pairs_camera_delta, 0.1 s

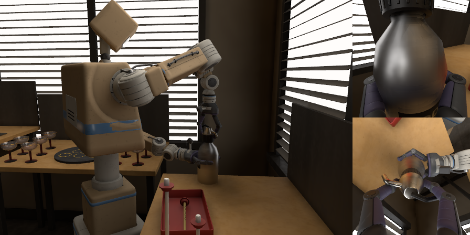R 147 77 1210, 0 99 17, -74 -11 66, 48, tips 0 -32 146, 0 32 146. L 174 193 1212, 86 8 -51, -51 16 -84, 64, tips 0 44 144, 0 -37 144. Base. Camera 1286, -1 -99 -17

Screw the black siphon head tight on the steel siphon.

R: position x=+0 y=-1 z=-1 rotation rx=+0.1 ry=+14.8 rz=+2.6 grip=-1 thumb thumb_x=+0 thumb_y=+0 thumb_z=+0 index index_x=+0 index_y=-1 index_z=+0 | L: position x=+0 y=+0 z=+0 rotation rx=-0.2 ry=-0.3 rz=+0.0 grip=-15 thumb thumb_x=+0 thumb_y=-40 thumb_z=-9 index index_x=+0 index_y=+56 index_z=-25 | base forward=+0 left=+0 turn_left=+0.0
